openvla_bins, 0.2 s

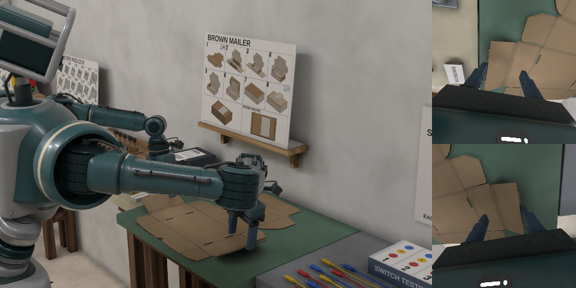R 66 242 1636, -8 90 43, 55 40 -73, 70. L -157 148 1951, 13 98 15, 56 6 -83, 71. Base. Camera 768, -2 -95 -30

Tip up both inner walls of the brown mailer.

127 125 129 134 127 132 127 129 125 125 122 129 125 123 128 128 128
